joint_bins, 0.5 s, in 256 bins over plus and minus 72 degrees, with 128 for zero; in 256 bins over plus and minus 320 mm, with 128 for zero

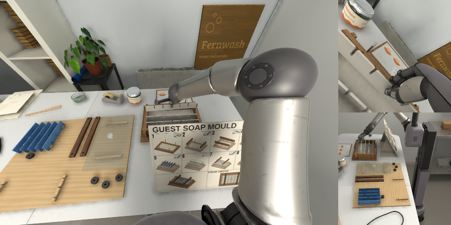R joints 140 8 22 100 96 26 -98, 576 -68 110, 2 0 -100, 100 -5 2, 0, tips 13 35 104, 20 46 105, 6 46 105, -8 36 47. Torso joints 844. Base. Head -6 49. Camera 129 -9 564, 66 -6 -75, -10 -100 0

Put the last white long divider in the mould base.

128 120 123 129 117 124 147 0 128 128 128 128 128 128 128 128 128 128 128 128 128 128 128 128 128 128
